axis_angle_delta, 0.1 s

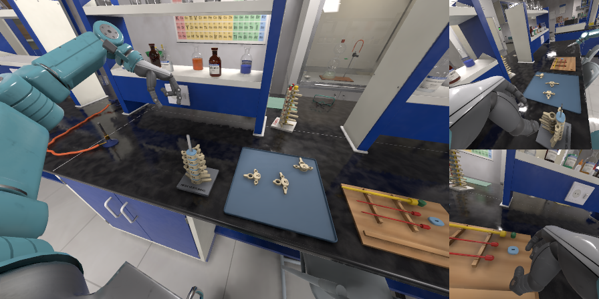R 564 -556 76, 11 42 -90, 97 -24 0, 25, tips 16 19 107, 16 74 108, 6 43 74. L 503 397 326, -27 -38 -88, -82 58 0, 29, tips 16 -16 125, 16 -77 126, 6 -44 74. Base. Head 23 40. Camera 129 33 526, 71 31 -64, 40 -92 0

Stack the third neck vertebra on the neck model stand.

right position: 0.0 0.1 0.0; rotation: -0.70 -0.60 -0.39 0.1; gripper: 2.5; thumb: 0.0 0.0 0.0; index: 0.0 0.0 0.0; middle: 0.0 0.0 0.0
left position: 0.0 0.1 0.0; rotation: -0.31 0.78 -0.54 0.1; gripper: 2.9; thumb: 0.0 0.1 0.0; index: 0.0 -0.1 0.0; middle: 0.0 0.0 0.0
base: -0.1 -4.3 4.3
